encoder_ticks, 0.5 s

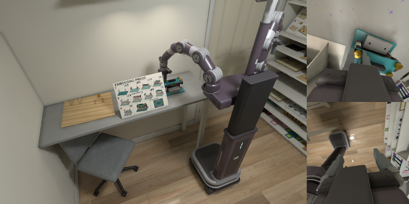R joints 59 -1 22 105 0 55 -59, 229 -469 329, 0 -1 -100, 0 -100 1, 94. L joints 22 47 23 66 0 43 -13, 518 372 115, 1 0 -100, 15 -99 0, 23. Torso joints 901. Base. Camera -843 909 1094, 73 -23 -65, -34 -94 -5
2720,2032,2297,3237,2046,2670,1377,94,2296,2588,2309,2802,2048,2535,1900,23,901,0,0,2048

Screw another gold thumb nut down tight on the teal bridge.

2719,2032,2298,3237,2046,2670,1377,94,2295,2590,2308,2799,2046,2537,1977,35,901,0,0,2048
